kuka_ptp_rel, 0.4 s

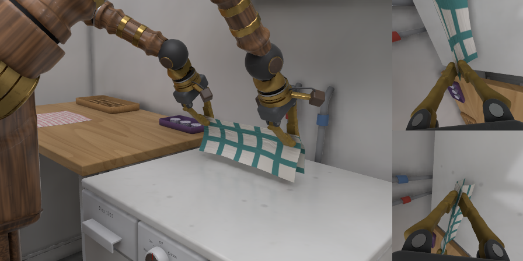R joints 139 15 -4 95 1 -7 -106, 610 -353 118, 57 -1 -82, -82 2 -57, 3. L joints 118 -17 44 63 -75 -47 -14, 613 -94 116, 57 -2 -82, -82 2 -57, 2. Torso joints 364. Camera -115 -767 332, 69 68 -24, 70 -71 3

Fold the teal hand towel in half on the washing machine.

R: PTP_REL {A1 1.23, A2 2.20, A3 0.05, A4 8.17, A5 -1.05, A6 10.17, A7 -1.33}
R: GRIP(0.0)
L: PTP_REL {A1 2.76, A2 -0.52, A3 -1.86, A4 9.31, A5 -8.25, A6 3.40, A7 13.03}
L: GRIP(0.0)
